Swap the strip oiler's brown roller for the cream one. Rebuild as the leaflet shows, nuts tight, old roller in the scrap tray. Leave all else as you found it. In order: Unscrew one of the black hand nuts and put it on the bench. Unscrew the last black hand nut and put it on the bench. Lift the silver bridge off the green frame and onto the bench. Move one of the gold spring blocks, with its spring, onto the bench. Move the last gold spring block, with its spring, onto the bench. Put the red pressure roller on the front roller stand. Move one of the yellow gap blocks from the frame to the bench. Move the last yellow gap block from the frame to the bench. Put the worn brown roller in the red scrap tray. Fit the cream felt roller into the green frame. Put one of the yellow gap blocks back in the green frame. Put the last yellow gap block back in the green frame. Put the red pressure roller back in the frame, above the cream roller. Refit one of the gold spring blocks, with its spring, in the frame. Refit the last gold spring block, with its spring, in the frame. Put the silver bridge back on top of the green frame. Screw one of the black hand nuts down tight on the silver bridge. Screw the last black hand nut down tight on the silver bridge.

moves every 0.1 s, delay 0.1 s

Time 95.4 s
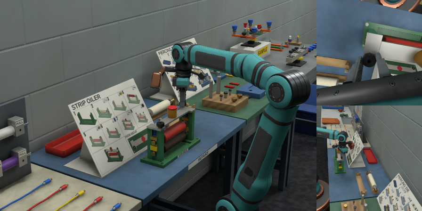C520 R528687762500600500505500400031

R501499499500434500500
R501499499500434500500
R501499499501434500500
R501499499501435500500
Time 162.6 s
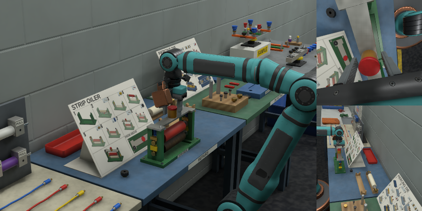C520 R515690733500600500584500446056

hold
hold
R501499500500500500460
R501499500500500500460
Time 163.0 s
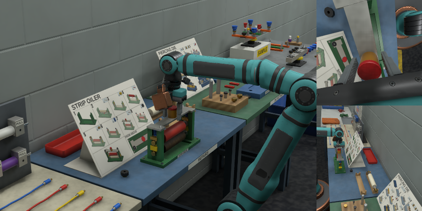C520 R515690733500600501584500446052

R501499500500500500460
hold
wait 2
R501492500
R501483501
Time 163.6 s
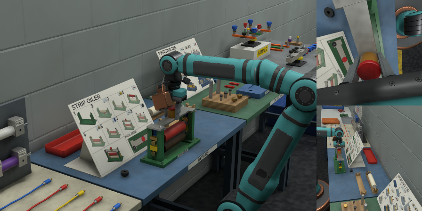C520 R515690733500600501584500446040

R502472503
R504465509
R510467525
R515473540
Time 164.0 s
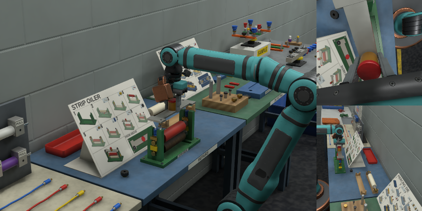C520 R517680736500600500585500447040

R519480551
R521483556
R522484558
R523484558
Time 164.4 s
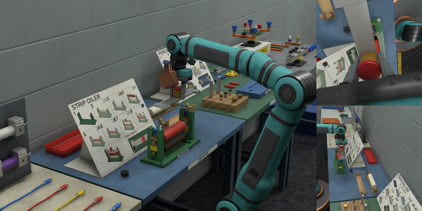C520 R523673756499600500585500447040

R523484559
R523485559
R523488559
R523495558
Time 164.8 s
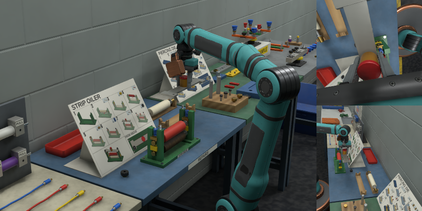C520 R531668777500600500585500447040

R522509555
R520524550
R516538542
R513548533
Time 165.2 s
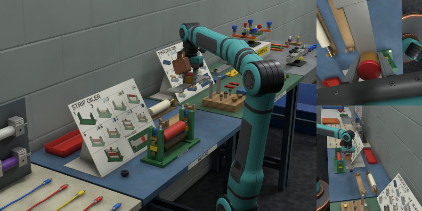C520 R538676796500600500585500447040

R511554526
R509557523
R509557522
R509557521
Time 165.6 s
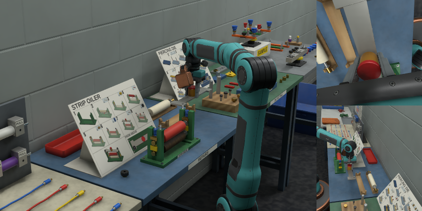C520 R541696805500600500585500447040

R508556519
R507554517
R504543510
R503530504
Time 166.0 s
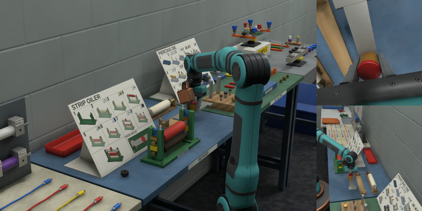C520 R543716812500600500585500447040

R501515500
hold
hold
hold
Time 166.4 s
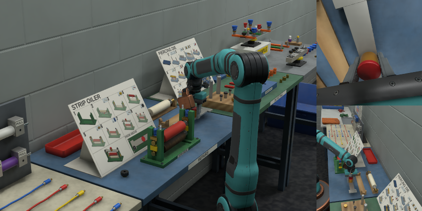C520 R544720812500600500584500447040

hold
hold
R501498498
hold
R500497498
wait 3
R501502499
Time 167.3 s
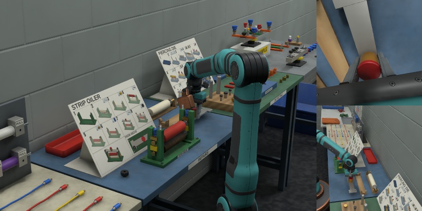C520 R543720812500600500584500447040

R501506498
R501511498
R501513498
R501512498
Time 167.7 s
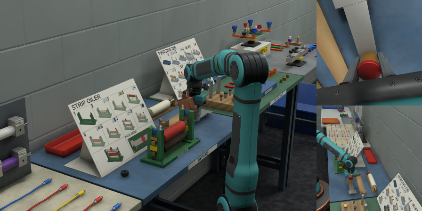C520 R544724812500600500584500447040

R501509498
R501505498
R501502499500500500516
hold
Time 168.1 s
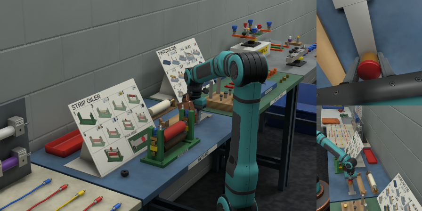C520 R544727812500600500584500447041

hold
hold
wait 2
R501491499
R501482499
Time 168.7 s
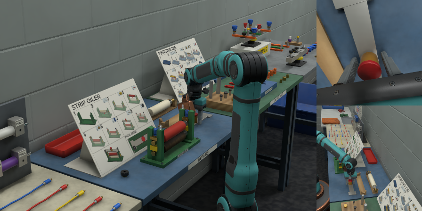C520 R544727812500600500584500447056

R501468498
R500458497500501501487
R499452492500506501500
R497454485500513500500
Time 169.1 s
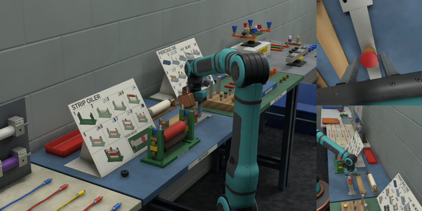C520 R544714811499600500583501445043

R495460474500522500500
R493466466500530500500
R492470461500534500500
R492471460500535500500
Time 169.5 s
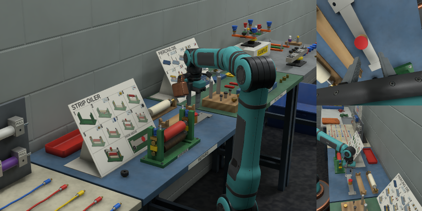C520 R541700800500600501560500420043

R492472460500535500500
R492472460500535501500
R492472460499535501500
R492473460499535501500
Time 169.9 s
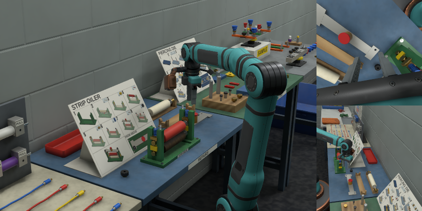C520 R538691786500600501520501402043

R492476459500535501500
R491478458500535500500
R491482457500535500500
R491487458499534501500
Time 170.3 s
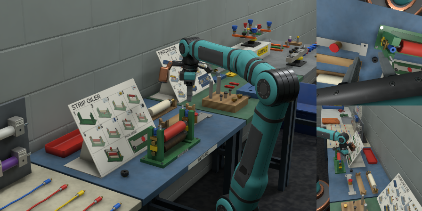C520 R535683771500600501476501403043

R493497462500529501500
R494508470500522501500
R497521482500513500500
R499532492499506500500
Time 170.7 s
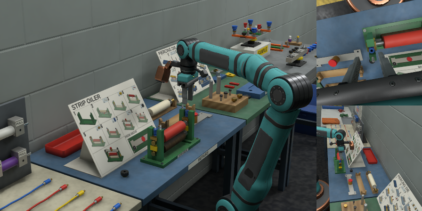C520 R532685760500600501448501415043

R500538498
R500539499
R501533499500500501500
R501525499
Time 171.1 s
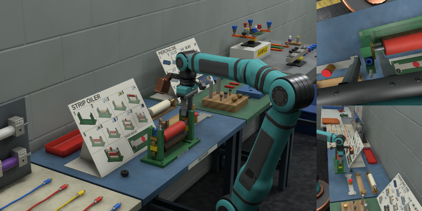C520 R532699759500600500446500416043

R501514500
hold
hold
R501499500500500500460
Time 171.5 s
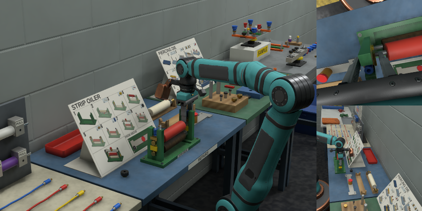C520 R532702759500600500446500416043

R501499500500500500460
R501499500500500500466
hold
hold
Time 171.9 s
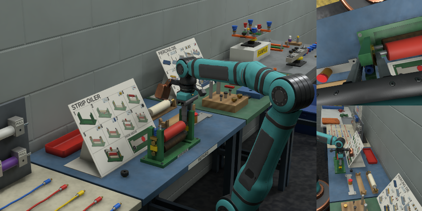C520 R532702759500600500446500416030

hold
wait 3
R500492499
R500483499
R501471500
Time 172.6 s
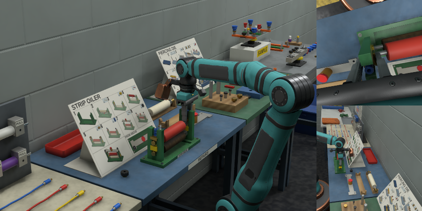C520 R532701759500600500446500416030

R502463500
R505462501
R511467503
R525481508
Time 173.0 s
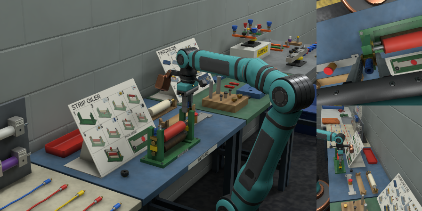C520 R533689759500600500446500416030

R539496513
R550509518
R554515522
R551521528
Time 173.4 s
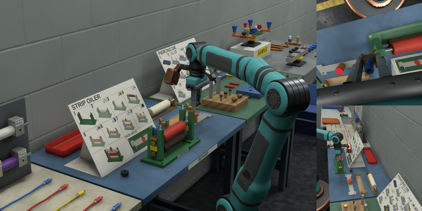C520 R547688764499600500446499416030

R546527533
R536533538
R528538542
R519541544
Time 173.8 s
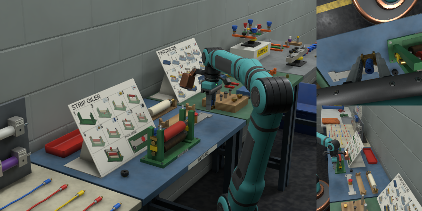C520 R562698776499600500446499416030

R513543545
R509544542
R508544536
R505537524
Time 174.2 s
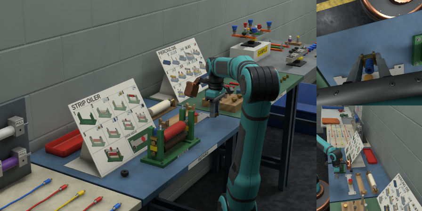C520 R566714792500600499446499416030

R503528512
R501515503
hold
hold
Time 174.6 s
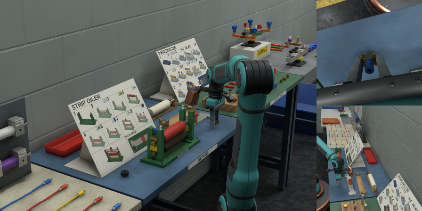C520 R567723797500600500446500416030

hold
R500503499
R500507499
R501510499
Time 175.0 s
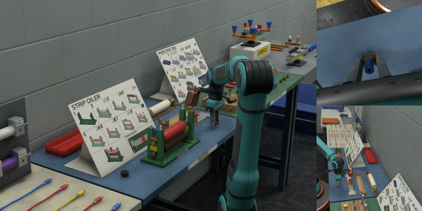C520 R567725797500600500446500416030

R501510499
hold
R500503499500500500513
hold
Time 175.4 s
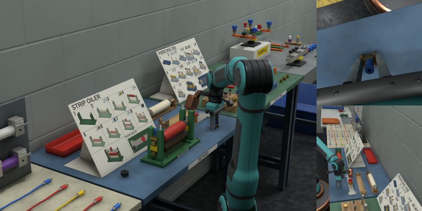C520 R567727797500600500446500416034

hold
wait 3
R501491499
R501481499
R501467499
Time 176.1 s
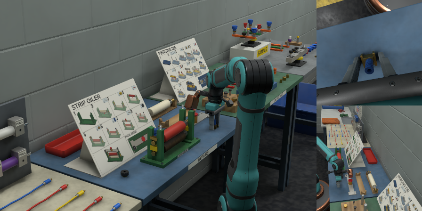C520 R567726797500600500446500416043

R500458497
R495458486
R490464473
R484473458
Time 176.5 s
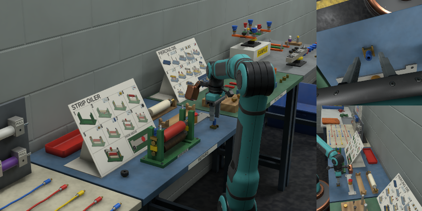C520 R566713794500600500446500416043

R480479449
R477482443
R477483441
R477483441
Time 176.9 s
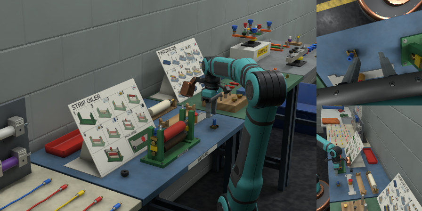C520 R559705776500600500446501416043

R477484442
R475484443
R473483445
R471484450
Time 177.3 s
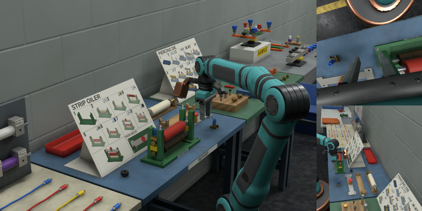C520 R550699755501600501446501416043

R470485455
R468486460
R465487463
R463487466
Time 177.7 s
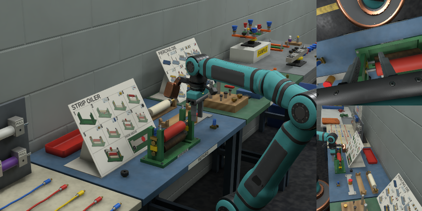C520 R539694739501600501446501416043

R461487467
R460487468
R457486467
R454486465
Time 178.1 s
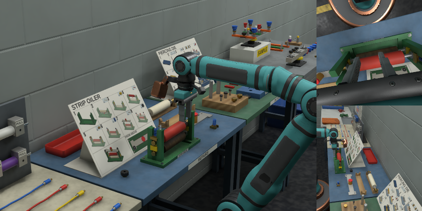C520 R525689727500600501446501416043

R452485463
R451485462
R455488465
R461495470
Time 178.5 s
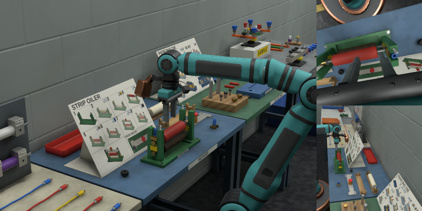C520 R508684713500600501446501416043

R472508478
R484524488
R493535495
R498540498
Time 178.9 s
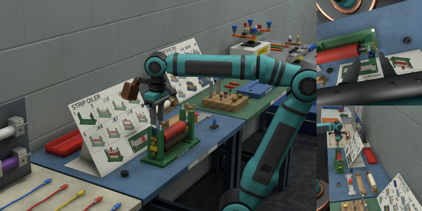C520 R499688706500600500446501416043

R500536499
R501530500
R501519500
R501509500
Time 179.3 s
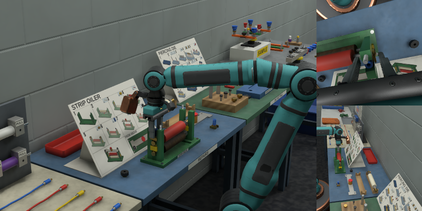C520 R499701706500600500446500416043

R500502500
hold
R501499499500500500460
R501499499500500500460
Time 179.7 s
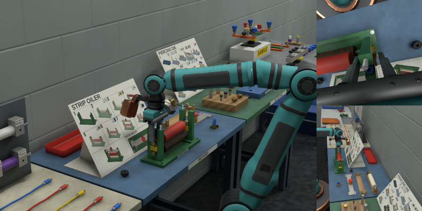C520 R499702706500600500446500416043

R501499500500500500465
hold
hold
hold
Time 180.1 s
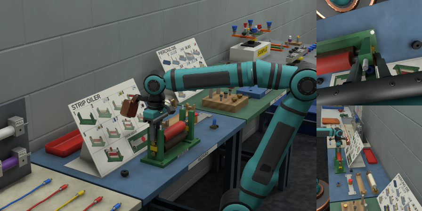C520 R499702706500600500446500416030

hold
hold
hold
hold
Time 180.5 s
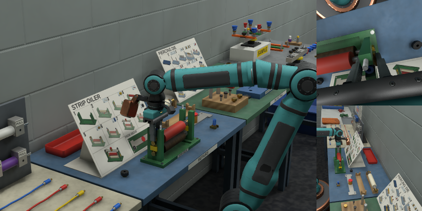C520 R499702706500600500446500416030

R501498499
R501492499
R501483500
R501472500
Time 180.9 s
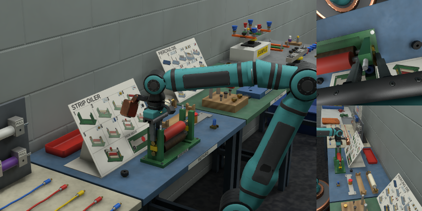C520 R499701706500600500446500416030

R501464500
R501460499
R500458498
R497460492
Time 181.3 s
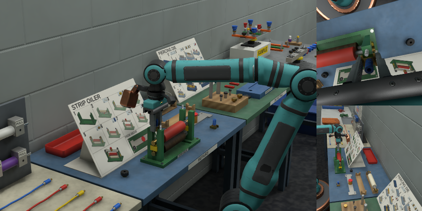C520 R499689706500600500446500416030

R493465483
R486476468
R480487455
R477501448
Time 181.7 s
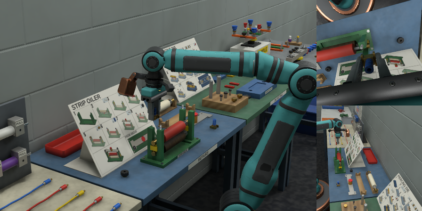C520 R495677699500600501446500416030

R477513447
R479528452
R482539458
R485548466
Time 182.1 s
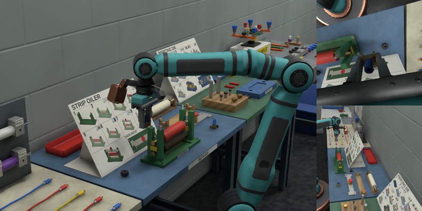C520 R487683681500600501446501416030

R488553471
R490556475
R490556477
R491556479
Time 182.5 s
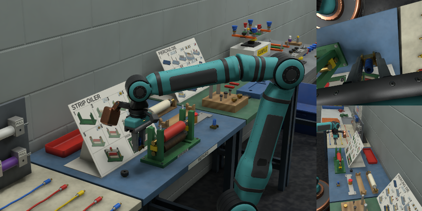C520 R482702670500600500446501416030

R493553482
R496543489
R499530495
R501516499
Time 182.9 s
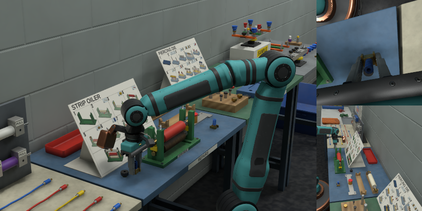C520 R480720664500600500446500416030

R501506500
hold
hold
hold
hold
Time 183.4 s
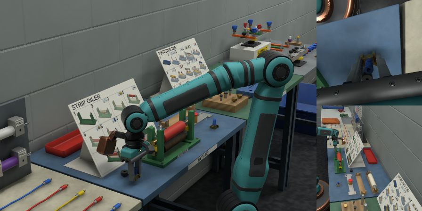C520 R480723664500600500446500416030

hold
R501499501
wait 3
R501502500
R502506500
R502509499
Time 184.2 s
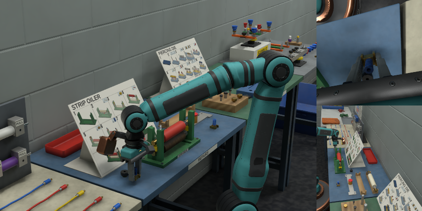C520 R480724664500600500446500416030

R502510499
R501506500
R501502500500500500513
hold
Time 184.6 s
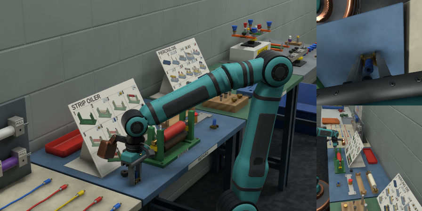C520 R480727664500600500446500416030

hold
hold
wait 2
R501490500
R501480501
